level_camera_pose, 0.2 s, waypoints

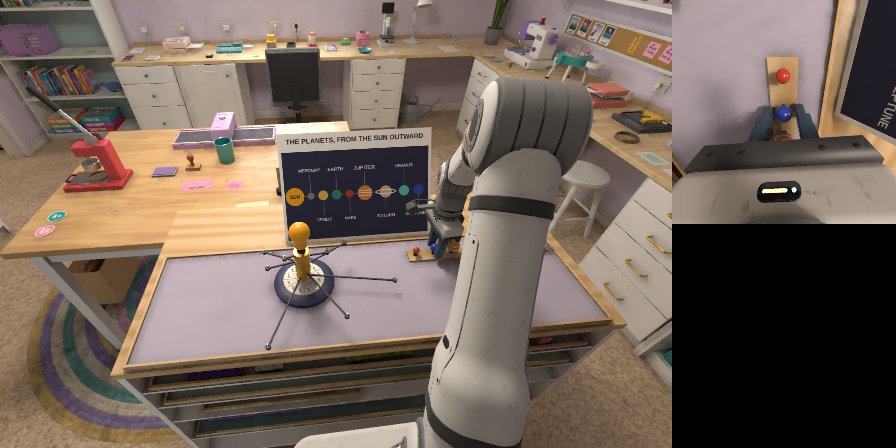R 264 620 585, 0 100 0, -17 0 99, 33. Base. Camera 658, 0 67 74, 100 0 0
R566655396500600500483500599033 B500500500

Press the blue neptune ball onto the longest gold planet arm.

R566655396500600500482500598027
